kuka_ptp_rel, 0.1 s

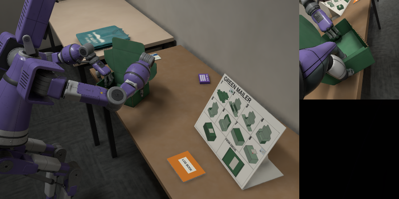R joints 91 33 -44 73 77 -104 -80, 558 -209 816, 8 -26 -96, -34 90 -27, 4, tips 15 38 124, 21 58 125, 4 58 124, -13 56 121. L joints 79 34 -50 112 66 -75 -10, 472 23 817, 0 -1 -100, -34 94 -1, 4, tips 17 -41 123, 20 -59 128, 4 -60 125, -13 -61 121. Torso joints 332. Base. Camera -275 -1450 1818, 48 67 -57, 78 -62 -7

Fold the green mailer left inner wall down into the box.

R: GRIP(0.3)
L: PTP_REL {A1 -0.18, A2 -0.05, A3 -0.09, A4 -0.15, A5 -0.16, A6 0.20, A7 -0.14}
L: GRIP(0.0)
L: SET_thumb({thumb_x -0.1, thumb_y 1.9, thumb_z 1.1})
L: SET_index({index_x 0.2, index_y -1.3, index_z 0.4})
L: SET_middle({middle_x -0.3, middle_y -0.9, middle_z 0.0})
